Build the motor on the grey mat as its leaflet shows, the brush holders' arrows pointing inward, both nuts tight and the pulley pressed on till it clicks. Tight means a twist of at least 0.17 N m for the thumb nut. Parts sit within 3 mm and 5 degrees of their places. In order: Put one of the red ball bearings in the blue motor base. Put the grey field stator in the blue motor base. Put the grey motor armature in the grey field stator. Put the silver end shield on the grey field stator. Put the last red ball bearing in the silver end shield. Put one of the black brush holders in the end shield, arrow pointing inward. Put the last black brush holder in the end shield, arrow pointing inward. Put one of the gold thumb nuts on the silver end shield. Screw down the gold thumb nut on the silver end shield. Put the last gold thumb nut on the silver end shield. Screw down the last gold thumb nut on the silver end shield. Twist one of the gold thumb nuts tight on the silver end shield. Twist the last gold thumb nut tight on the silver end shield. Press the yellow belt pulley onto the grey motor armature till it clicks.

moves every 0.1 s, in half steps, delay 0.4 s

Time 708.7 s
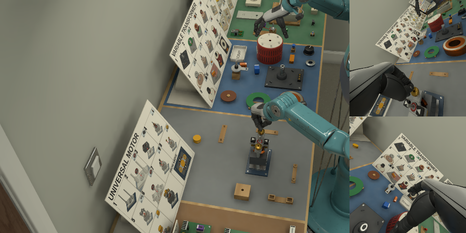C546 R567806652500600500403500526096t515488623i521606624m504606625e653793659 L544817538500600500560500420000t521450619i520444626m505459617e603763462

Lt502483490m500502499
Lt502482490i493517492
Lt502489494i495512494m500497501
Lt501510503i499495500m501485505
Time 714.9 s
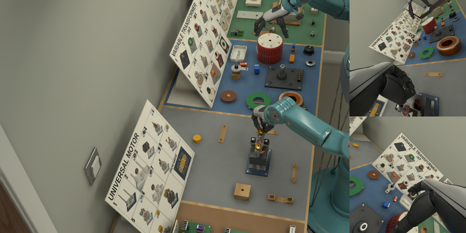C546 R567806652500600500403500526096t515488623i521606624m504606625e653793659 L546823540501600501553501416001t518461622i522451621m507439625e601762462

Li498510496m498512494
Lt505483492i497510496m499514493
Lm500515493
hold
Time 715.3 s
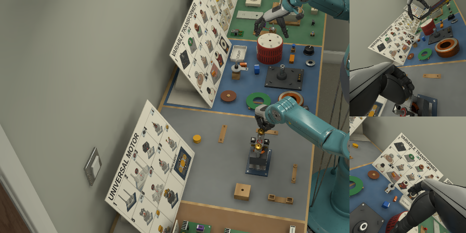C546 R567806652500600500403500526096t515488623i521606624m504606625e653793659 L548823541501600502553501415000t512453619i522451622m507446623e601762462

Lt503492495i496505497
Lt502506502i498496500m504506496
Lt501526509i501482504m504492500
Lt501531510i503476504m502486501
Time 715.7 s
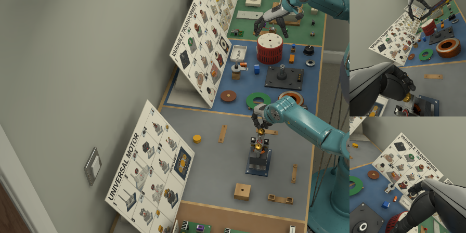C546 R567806652500600500403500526096t515488623i521606624m504606625e653793659 L547823542501600503553502415000t515442616i524456622m502445624e601762463

Lt501532510i502479504m501485501
Lt500533510
Lt500532509i500491501m501496501
Lt499535508m501500500
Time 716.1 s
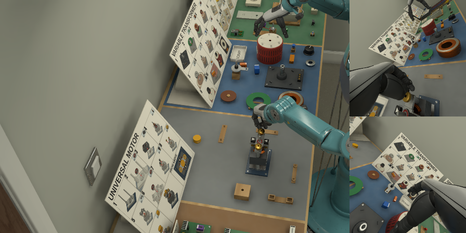C546 R567806652500600500403500526096t515488623i521606624m504606625e653793659 L547823541501600503553502415000t515441614i522453621m505444624e601762463

Lt498538508
Lt498542507
Lt498545506
Lt498548504
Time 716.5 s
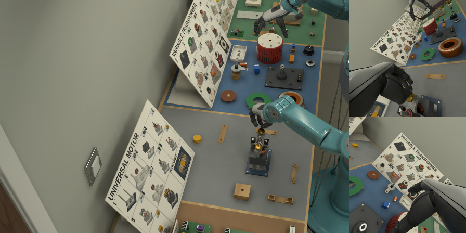C546 R567807652500600500403500526096t515488623i521606624m504606625e653793659 L545821542499600503553503415007t517453617i524432625m506429625e600762463

Lt498549503
Lt497550502
Lt497504500
Lt500479501
